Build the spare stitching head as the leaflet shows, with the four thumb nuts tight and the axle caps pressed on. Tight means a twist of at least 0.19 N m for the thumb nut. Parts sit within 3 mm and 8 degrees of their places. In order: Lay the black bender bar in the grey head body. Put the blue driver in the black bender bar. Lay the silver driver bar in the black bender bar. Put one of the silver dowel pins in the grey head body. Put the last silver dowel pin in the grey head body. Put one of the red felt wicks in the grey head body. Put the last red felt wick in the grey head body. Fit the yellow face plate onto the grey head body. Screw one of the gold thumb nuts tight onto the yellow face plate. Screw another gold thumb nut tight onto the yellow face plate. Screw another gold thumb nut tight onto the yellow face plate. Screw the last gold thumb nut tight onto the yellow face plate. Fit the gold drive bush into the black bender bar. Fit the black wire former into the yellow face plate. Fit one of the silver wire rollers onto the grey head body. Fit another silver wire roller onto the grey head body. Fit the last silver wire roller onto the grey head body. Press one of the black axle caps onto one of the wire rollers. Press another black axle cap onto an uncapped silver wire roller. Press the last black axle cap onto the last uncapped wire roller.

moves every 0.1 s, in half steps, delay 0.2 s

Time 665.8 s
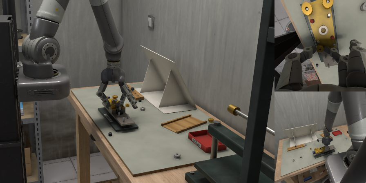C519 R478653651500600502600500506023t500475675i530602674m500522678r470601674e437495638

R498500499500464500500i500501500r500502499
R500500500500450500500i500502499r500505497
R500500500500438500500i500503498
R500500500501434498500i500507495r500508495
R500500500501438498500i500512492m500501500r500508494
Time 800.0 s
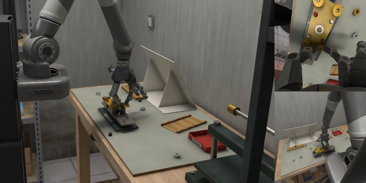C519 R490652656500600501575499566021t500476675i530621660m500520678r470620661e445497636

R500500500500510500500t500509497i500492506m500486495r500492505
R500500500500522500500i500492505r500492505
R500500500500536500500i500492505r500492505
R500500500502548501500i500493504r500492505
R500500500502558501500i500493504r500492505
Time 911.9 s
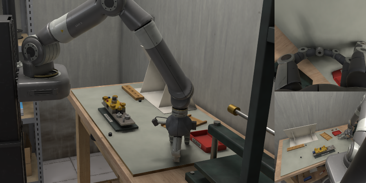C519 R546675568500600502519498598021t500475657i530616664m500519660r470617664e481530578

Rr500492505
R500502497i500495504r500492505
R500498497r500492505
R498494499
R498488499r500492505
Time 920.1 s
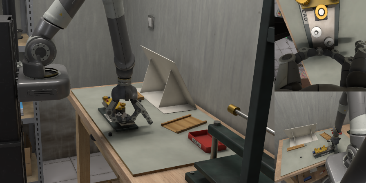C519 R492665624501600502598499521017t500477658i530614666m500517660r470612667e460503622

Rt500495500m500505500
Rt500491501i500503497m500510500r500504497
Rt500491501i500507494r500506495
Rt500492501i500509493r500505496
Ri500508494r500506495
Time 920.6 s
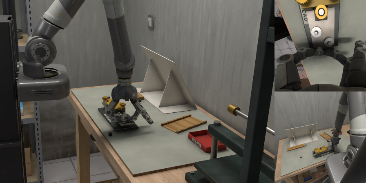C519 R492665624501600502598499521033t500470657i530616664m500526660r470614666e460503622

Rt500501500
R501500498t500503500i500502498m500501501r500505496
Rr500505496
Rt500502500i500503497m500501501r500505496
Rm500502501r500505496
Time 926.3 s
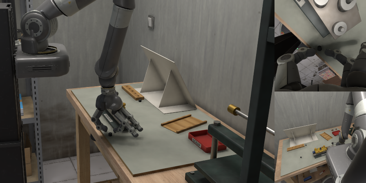C519 R477671609507600500594494467026t500474657i530625657m500524660r470625656e488506604

R500510500
R500510500
R500508500
R500506500
R500504500
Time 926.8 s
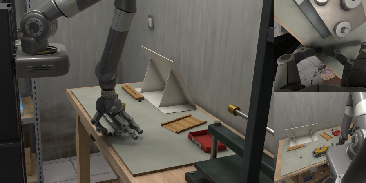C519 R476673609506600500594494467026t500474657i530625657m500524660r470625656e489509603

R500504500
hold
hold
R500502500t500500501
hold
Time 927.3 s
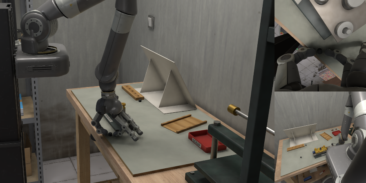C519 R476675609506600500594494467026t500474658i530625657m500524660r470625656e490510603

R500500500
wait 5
Rt500503501m500497500
Rt500510500m500495500
Rt500505500m500495500
Rt500504500m500495500
Rt500502500m500495500
hold
Rt500499499m500499499r500499501
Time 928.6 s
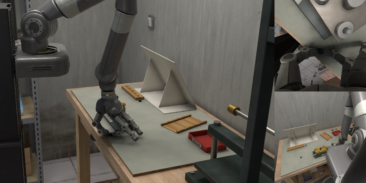C519 R476675609506600500594494467014t500480658i530625657m500518660r470625656e490510603

Rt500500499i500497503m500497498r500496503
Rt500502498i500493506m500494496r500493506
Rt500503498i500493506m500494497r500493506
Rt500505498i500492506m500493497r500492506
Ri500492506m500494498r500492506
Ri500492506r500492505
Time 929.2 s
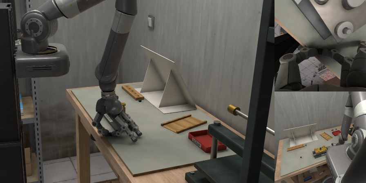C519 R477675609506600500594494467011t500480657i530619662m500515659r470618662e490510603

Ri500492505r500492505
Ri500492505m500493497r500492505
Ri500492505r500492505
R497498500i500492505r500492505
R497496500i500492505r500492505
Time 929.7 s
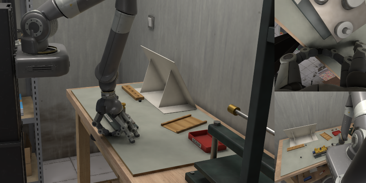C519 R477675609507600499594493467011t500481657i530609669m500515659r470609669e490510603

R500494500r500492505
R500492500r500493504
R500488500
R500484500
R500482500
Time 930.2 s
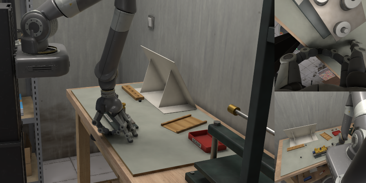C519 R476673609507600499594493467011t500481657i530600674m500515659r470599675e488508603

R500484500
R502474501500498500500
R503462502500496500500
R508458509500488500500
R514460514500482500500
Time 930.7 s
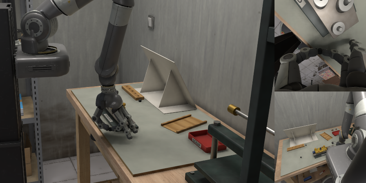C519 R477666609507600500595493468011t500481657i530600675m500515659r470597676e483499605

R519464515499478502500
R520468516499476502500
R521474519500474500500
R521480519500474500500
R521490522500474500500
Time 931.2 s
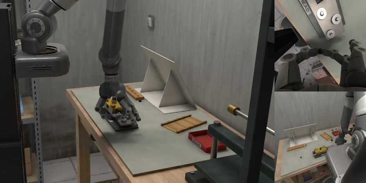C519 R481657613506600500599494485011t500481657i530600675m500515659r470597676e475490612

R523496523500472500500
R523500523500472500500
R523500523500474500500
R520502520500476500500
R516504518500478500500
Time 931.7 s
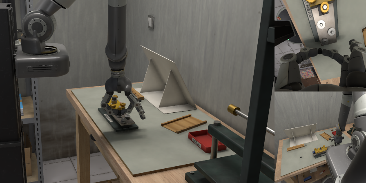C519 R488654620506600502599494514011t500481657i530600675m500515659r470597676e472488619

R511508511500488500500
R505510504501496498500
R502508501501498498500
hold
hold
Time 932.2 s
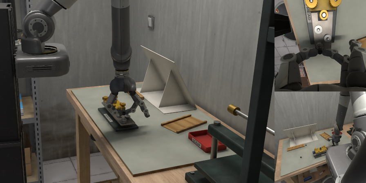C519 R492656624506600503596493527011t500481657i530600675m500515659r470597676e474490620

R500500500
R500502500
R502506501
R500506503
R499506502
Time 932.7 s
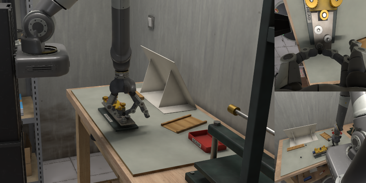C519 R492657624506600503596493527011t500481657i530600675m500515659r470597676e475491620

R500504500
hold
hold
hold
R498502499
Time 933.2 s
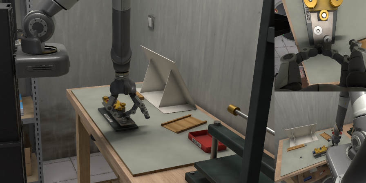C519 R492658624506600503596493527011t500481657i530600675m500515659r470597676e476492621

hold
R497502500
R497502500
hold
hold
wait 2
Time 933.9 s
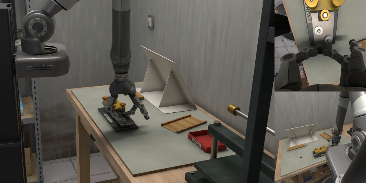C519 R491658624506600503596493527011t500481657i530600675m500515659r470597676e476492620

R500502500
hold
R502502501
R500502500
R500502500
R500502500t500504499m500494498r500499500
R500504500
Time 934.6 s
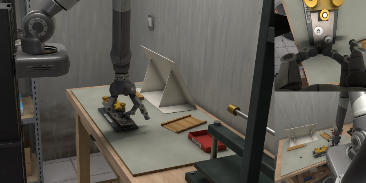C519 R491659624506600503596493527008t500482657i530600675m500513659r470597676e477493621

Rm500494498r500499500
R498502499t500504498m500493497r500498500
R498502499
R498504499m500494497
Rt500503499
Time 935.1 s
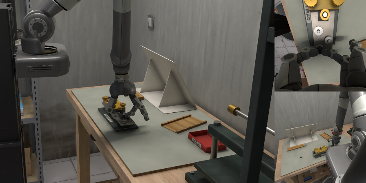C519 R491660624506600503596493527007t500482657i530600675m500513660r470595676e477494620

R500502500i500501499m500495498r500502500
R498502499i500502499r500503499
R498504499t500502499i500502498m500496498r500505498
Ri500502498r500506497
R500500500t500501500i500503498r500507496
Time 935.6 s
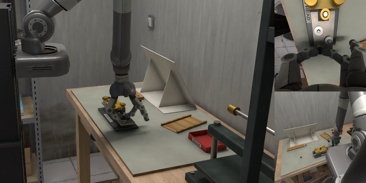C519 R491660624506600503596493527007t500483657i530601674m500513660r470596676e478494620

Ri500505497m500496499r500507497
Rr500505497
Ri500503498r500503498
hold
hold
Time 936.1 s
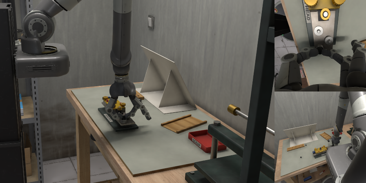C519 R491660624506600503596493527007t500482657i530605671m500513660r470606671e478494621

Rt500503499i500503498m500494497r500503498
R500504500t500507496i500502499m500488493r500501499
R500508500t500511494i500497502m500482489r500497502
R500508500i500492504m500481489r500494504
R500508500i500492505r500493504
Ri500492504r500492504
R498508499i500494503r500493503
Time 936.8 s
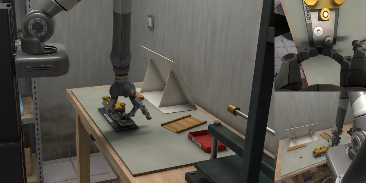C519 R492661624506600503596493527007t500483657i530605671m500514660r470605671e478495621

hold
R498510499i500497501r500497502
hold
hold
hold
hold
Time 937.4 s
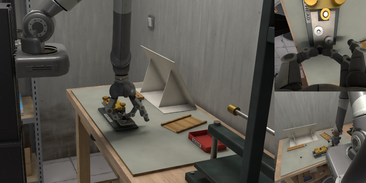C519 R491661624506600503596493527007t500483657i530595676m500514660r470596676e478495621

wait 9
R500502500t500510495m500482489r500499500
Rt500508496m500484491
Rt500507496m500486491
R498500499t500507497m500487492
Rt500506497m500487493
R498498499m500488493
hold
Rt500505497
Rm500489493
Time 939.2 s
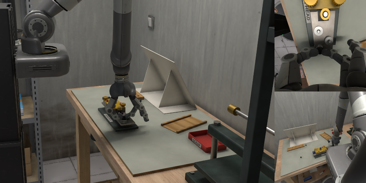C519 R492660624506600503596493527007t500483658i530595676m500513660r470594676e478494621

hold
Rt500505498
hold
hold
R498496499
hold
R498496499
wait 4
R500500500
hold
hold
hold
Rt500503498m500493496
Rt500501500m500499500
Rt500499500m500501500
Rt500497500m500503500
Rt500495500m500504500
Rt500493500i500505498m500507500r500506497
Rt500493500i500515492m500508500r500516491
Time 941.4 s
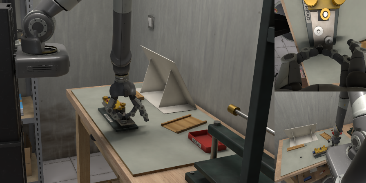C519 R492660624506600503596493527012t500480658i530595676m500516660r470594676e478494621

Ri500517491r500517491
Ri500516490r500516490
Ri500514490r500513491
Ri500512491r500512491
hold
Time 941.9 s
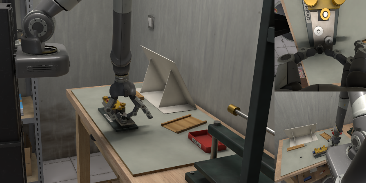C519 R492660624506600503596493527026t500474658i530614666m500524660r470614666e478494621

R500498500i500504496r500504496
R498492499
R498488499i500501499r500501499
R500484500
R500480500
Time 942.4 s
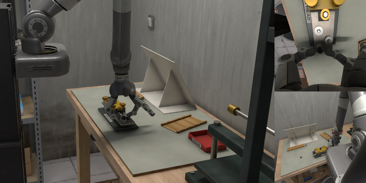C519 R491659624506600503596493527027t500473658i530624657m500524660r470624657e477493620

R500478500
R500478500
hold
hold
hold
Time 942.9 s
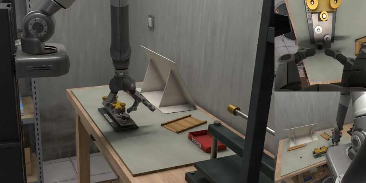C519 R491654624506600503596493527027t500473658i530625657m500524660r470625657e472488620

hold
R500490500
R500480500
R497468508
R494458518
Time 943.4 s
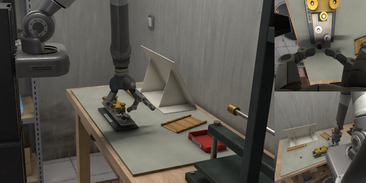C519 R491652624506600503596493527027t500473658i530624657m500524660r470624657e470487620

R487466543500498500500
R478482570499496502500
R476494583499494502500
R477498584500494500500
R477500581500494500500
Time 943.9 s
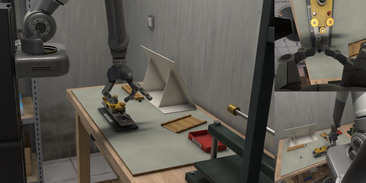C519 R487645638506600503595493530027t500473658i530624657m500524660r470624657e460481631

R477500581500494500500
R477500584500496500500
R478500582500496500500
R477498581500494500500
R478498580500494500500
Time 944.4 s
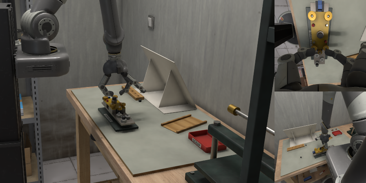C519 R481645662506600503594494534027t500473658i530624657m500524660r470624657e451482649

R477500581503494500500
R477500581
R477500581500496500500
R476500583500494500500
R477498581500494500500
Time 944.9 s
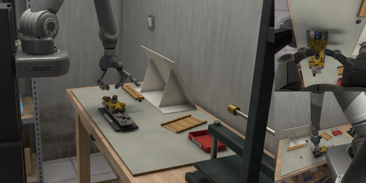C519 R474645684505600503592494538027t500473658i530624657m500524660r470624657e440485663

R478498580500494500500
R475506580
R477514578501496498500
R480532571
R483550560
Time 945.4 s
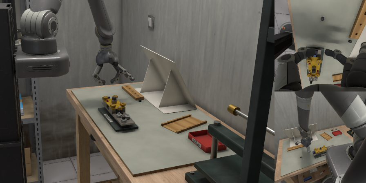C519 R467646707506600503590494543027t500473658i530624657m500524660r470624657e431490674

R486560553
R487562549
R487558543
R490548535
R494532523
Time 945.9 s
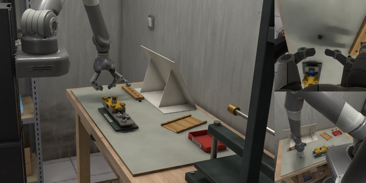C519 R463660721506600503590494543027t500473658i530624657m500524660r470624657e430502686

R497518513
hold
R499500502
hold
hold
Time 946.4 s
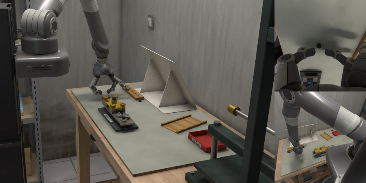C519 R462667726506600504590493543027t500473658i530624657m500524660r470624657e429510691

R500500500
R500504500
R500506500
R500508500
R498510499
R498510499
R498510499
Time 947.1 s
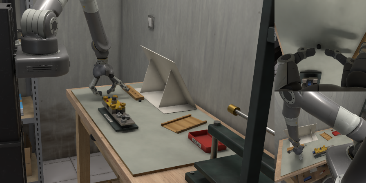C519 R462668726506600504590493543027t500473658i530624657m500524660r470624657e430512692

R498510499
R500510500
R500508500
R501510498
R501510498
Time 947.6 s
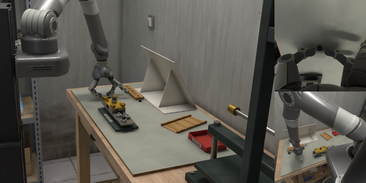C519 R462671726506600504590493543027t500473658i530624657m500524660r470624657e430513693

R501510498
R500508500
R498508499
R500506500
hold
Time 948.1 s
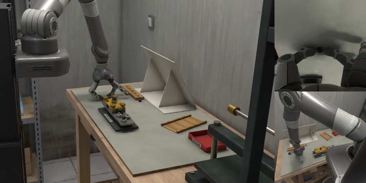C519 R462674726506600504590493543027t500473658i530624657m500524660r470624657e431516694

R500500500
R500502500
hold
R500500500
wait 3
Rt500501500
hold
Rt500503500m500497500
Rt500510500m500495500
Rt500505500m500495500
Rt500503500m500495500
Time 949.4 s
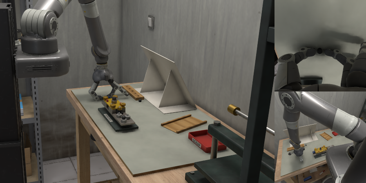C519 R462675726506600504590493543021t500477658i530624657m500521660r470624657e431516694

Rt500502500m500495500
Rm500496500
Rt500499499m500499499
Rt500500498i500498502m500496497r500498502
Rt500502498i500493506m500494496r500493506
